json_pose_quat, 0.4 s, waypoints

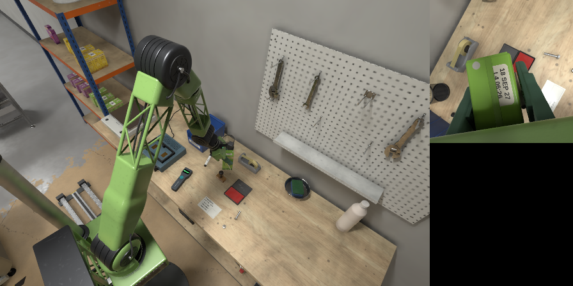R 695 53 299, 43 -37 -82, -66 -76 0, 40. Base. Camera 162 -466 1299, 41 50 -76, 77 -64 0
{"arm": {"position": [0.695, 0.053, 0.299], "rotation": [0.103, 0.894, -0.334, 0.279], "gripper": 0.040}, "base": [0.000, 0.000, 0.000]}

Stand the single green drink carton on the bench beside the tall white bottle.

{"arm": {"position": [0.694, 0.054, 0.300], "rotation": [0.104, 0.894, -0.334, 0.279], "gripper": 0.030}, "base": [0.009, -0.075, -0.081]}
